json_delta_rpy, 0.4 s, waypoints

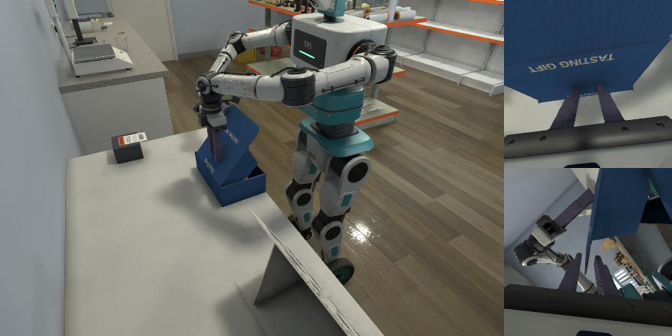R 426 -80 1017, -8 100 0, -73 -6 -68, 28. L 524 46 928, 1 0 -100, -7 100 0, 40. Base. Camera 761 954 1522, -31 -75 -58, -92 39 -1

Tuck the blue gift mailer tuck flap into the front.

{"right": {"position": {"x": -0.4, "y": 4.0, "z": 1.3}, "rotation": {"roll": 0.0, "pitch": 0.0, "yaw": -0.1}, "grip": 0.00}, "left": {"position": {"x": -0.2, "y": 0.0, "z": -0.2}, "grip": 0.32}}
